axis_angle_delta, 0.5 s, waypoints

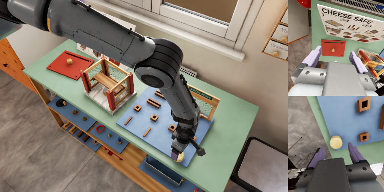R 238 -629 91, 0 0 -100, 99 -11 0, 76. L 587 259 339, 0 0 -100, 0 -100 0, 94. Base. Camera -177 -714 978, 52 34 -79, 55 -84 0

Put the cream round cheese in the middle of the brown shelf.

right position: 0.0 -0.2 -4.4; gripper: 6.9
left position: 0.0 0.0 0.0
base: 0.0 0.0 0.0
